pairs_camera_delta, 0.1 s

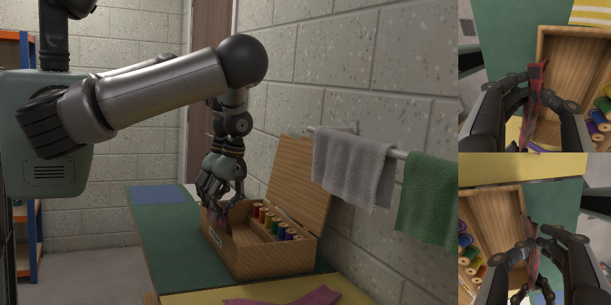R -16 149 1062, -17 97 20, -94 -9 -34, 0, tips 0 -8 143, 23 18 146, 0 9 145, -23 18 147. L -55 144 1220, -18 98 12, 93 13 35, 0, tips 0 9 143, 23 -16 146, 0 -9 141, -23 -17 146. Base. Camera 527, 6 -98 -20

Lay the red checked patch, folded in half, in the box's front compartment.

R: position x=+8 y=+2 z=+4 rotation rx=-1.5 ry=-1.2 rz=+3.7 thumb thumb_x=+0 thumb_y=+5 thumb_z=-2 index index_x=+0 index_y=+0 index_z=+0 middle middle_x=+0 middle_y=-9 middle_z=-4 ring ring_x=+0 ring_y=+0 ring_z=+0 | L: position x=+8 y=+1 z=+3 rotation rx=-1.1 ry=-0.3 rz=+3.3 thumb thumb_x=+0 thumb_y=-4 thumb_z=-1 index index_x=+0 index_y=+0 index_z=+0 middle middle_x=+0 middle_y=+8 middle_z=-4 ring ring_x=+0 ring_y=+0 ring_z=+0 | base forward=+0 left=+0 turn_left=+0.0
